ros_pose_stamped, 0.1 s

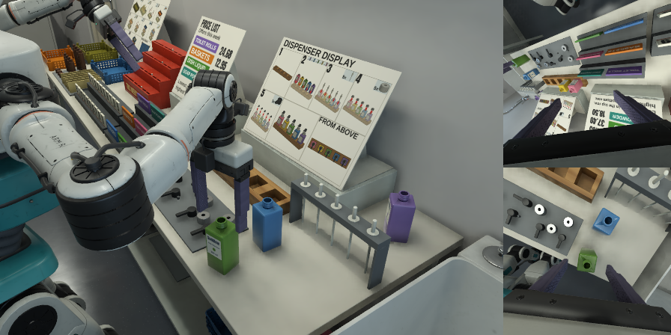R 273 -435 956, 0 0 -100, 3 -100 0, 93. L 540 174 1090, 21 -60 -77, 41 77 -48, 128. Base. Camera -177 -895 1445, 66 55 -51, 64 -77 0
right_pose: {position: {x: 0.2729, y: -0.4345, z: 0.9562}, orientation: {x: -1.000, y: -0.013, z: -0.001, w: 0.000}}
right_gripper: {position: 0.0931}
left_pose: {position: {x: 0.5396, y: 0.1736, z: 1.0902}, orientation: {x: 0.171, y: 0.926, z: -0.291, w: 0.168}}
left_gripper: {position: 0.1280}
base: {forward: 0.0000, left: 0.0000, turn_left: 0.000}

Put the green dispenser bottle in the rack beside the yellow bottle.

right_pose: {position: {x: 0.2728, y: -0.4345, z: 0.9507}, orientation: {x: -1.000, y: -0.013, z: -0.002, w: 0.000}}
right_gripper: {position: 0.0886}
left_pose: {position: {x: 0.5397, y: 0.1737, z: 1.0902}, orientation: {x: 0.171, y: 0.926, z: -0.291, w: 0.168}}
base: {forward: -0.0001, left: 0.0001, turn_left: 0.000}
